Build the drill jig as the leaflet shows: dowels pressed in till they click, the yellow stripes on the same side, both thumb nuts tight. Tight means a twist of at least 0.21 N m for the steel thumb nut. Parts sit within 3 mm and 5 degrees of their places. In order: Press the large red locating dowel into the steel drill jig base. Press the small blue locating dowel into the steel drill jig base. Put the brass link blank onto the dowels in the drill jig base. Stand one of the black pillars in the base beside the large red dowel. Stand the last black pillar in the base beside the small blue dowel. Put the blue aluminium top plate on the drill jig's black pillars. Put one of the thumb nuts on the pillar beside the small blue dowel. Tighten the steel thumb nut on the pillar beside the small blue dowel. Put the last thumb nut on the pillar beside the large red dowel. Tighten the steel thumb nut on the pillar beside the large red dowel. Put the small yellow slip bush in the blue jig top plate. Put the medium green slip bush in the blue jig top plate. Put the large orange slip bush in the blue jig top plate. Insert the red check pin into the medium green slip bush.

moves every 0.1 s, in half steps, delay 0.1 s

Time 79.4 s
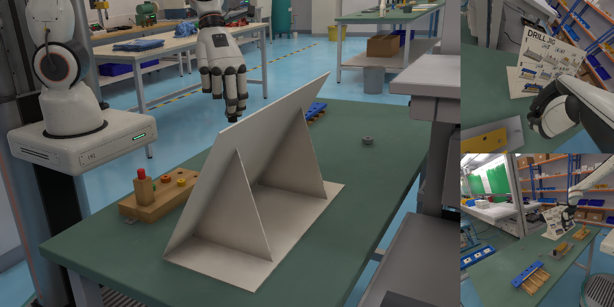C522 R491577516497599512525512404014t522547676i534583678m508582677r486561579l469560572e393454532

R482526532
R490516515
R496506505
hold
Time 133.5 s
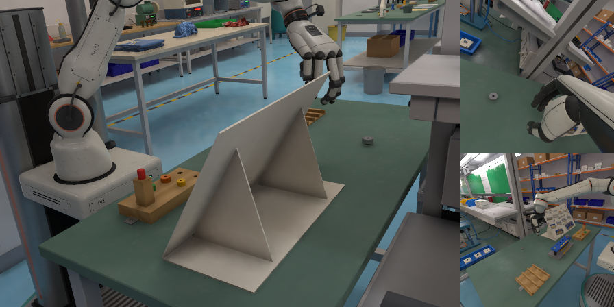C522 R556577534497600498556500417037t522538677i534595678m509596678r486557594l470556584e433500540

R562514513501464496500
R562516513501464496500
R561522511501464496500
R559526513503464497500
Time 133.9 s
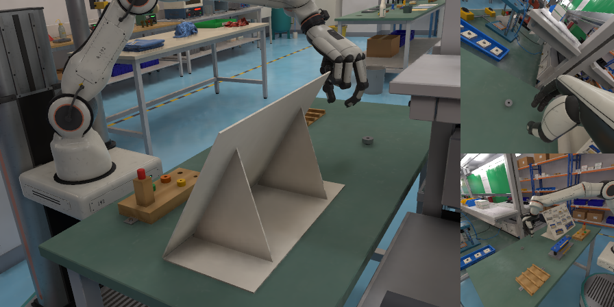C522 R570581537498600498576500436037t522538677i534595678m509596678r486557594l470556584e441505540

R557532513503464497500
R552538512502464494500
R546548510502464494500
R543558507503466497500
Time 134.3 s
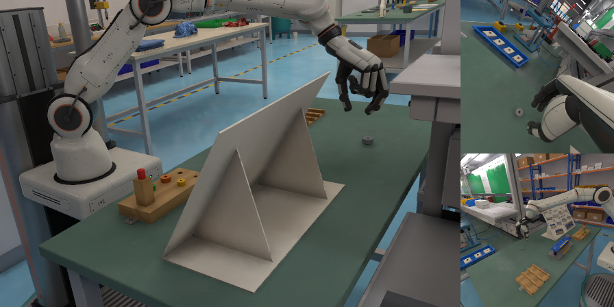C522 R582590540498600498591501460037t522538677i534595678m509596678r486557594l470556584e448512538

R532562506503476497500
R520562504503484497500
R509546502
R501530498501498496500
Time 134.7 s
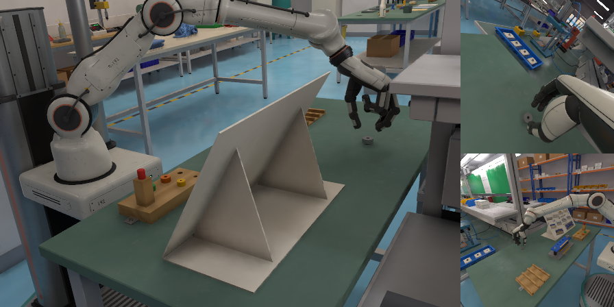C522 R588603541498600498596501472037t522538677i534595678m509596678r486557594l470556584e454518537

R498512499
hold
hold
hold
hold
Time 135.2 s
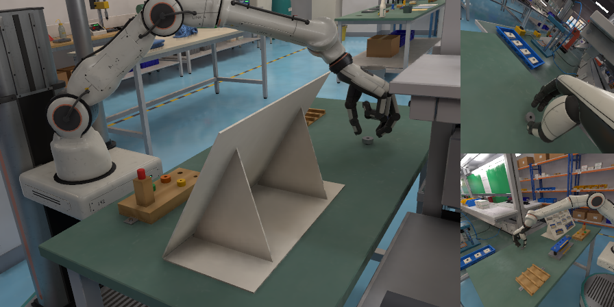C522 R588605541500600499596500473037t522538677i534595678m509596678r486557594l470556584e454518537

hold
R497496497
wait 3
R497506500
R496514502503500500500
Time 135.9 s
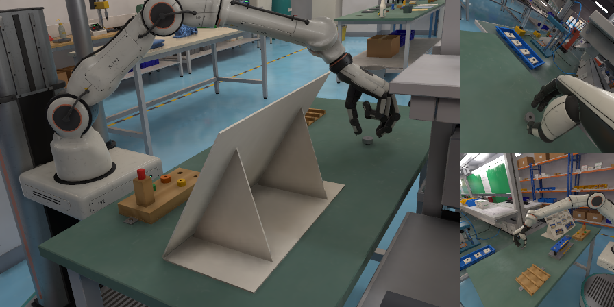C522 R588605540500600499596500473037t522538677i534595678m509596678r486557594l470556584e454518537

R496520502
R496520499
R497516500
R497508500
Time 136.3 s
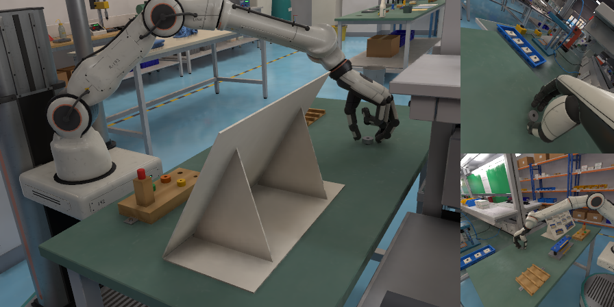C522 R587610541500600500596500473037t522538677i534595678m509596678r486557594l470556584e454518537

hold
hold
hold
Rt500506500i500494500m500495500
hold
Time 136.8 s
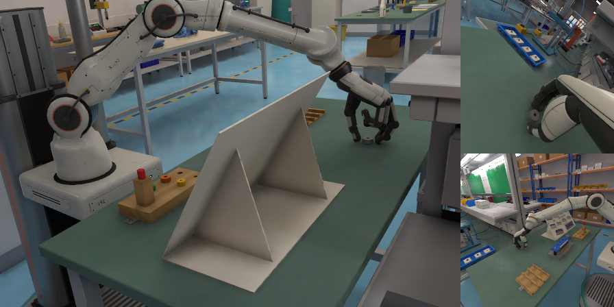C522 R587610541500600500596500473035t522539677i534594679m509595678r486557594l470556584e454518537

Rt500506500i500493500m500495500
Rt500505500i500493500m500495500
Rt500505500i500493500m500495500
Rt500500499i500498499m500498499
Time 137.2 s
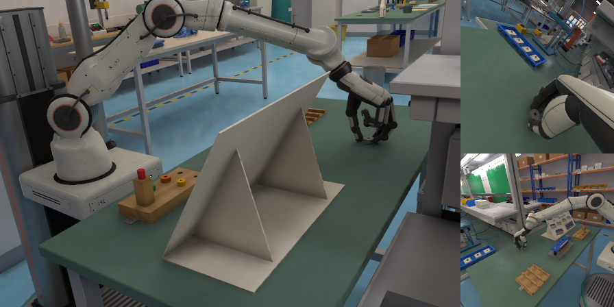C522 R587610541500600500596500473023t521544677i534586679m509589678r486557594l470556584e454518537

Rt500507498i499496499m500498499r499500499l500500499
Rt501513496i499494498m500496498r500500496l500500496
Rt502518495i499492497m499494497l501500496
Rr500500496l501501496
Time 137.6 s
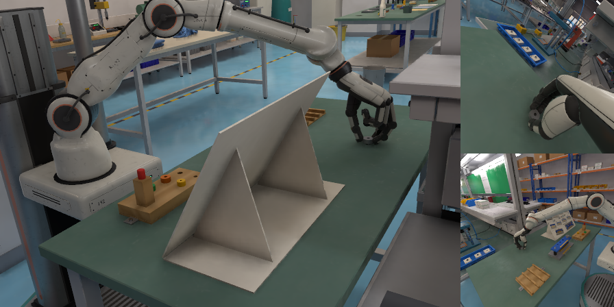C522 R587610541500600500596500473020t521545676i534586678m509588678r486557590l470556581e454518537

Ri498492497m499493497r500500496l501501496
R498492499m500493498r500500496
R497480500t502515496r500501496l500501497
R489462501500496500500r499501496l500501497
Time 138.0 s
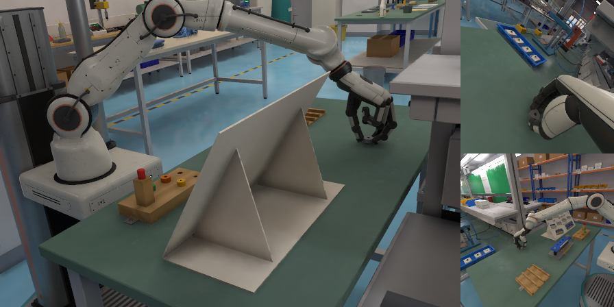C522 R587609541500600500596500473020t521546676i534586678m509588678r487557586l470557577e454518537

R474444507500492500500
R455436510500484500500r499501496l500501497
R439436514500474500500
R429442517500466500500
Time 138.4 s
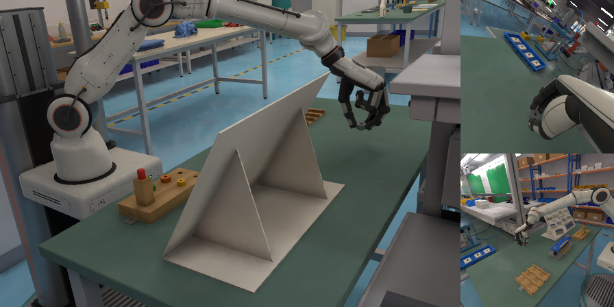C522 R579597543500600499599500485020t521546676i534586678m509588678r486558581l469559573e444508536

R422448519502464501500r500502499l500501499
R421456517502464501500
R418462520503464503500
R418466520503464503500r500502499
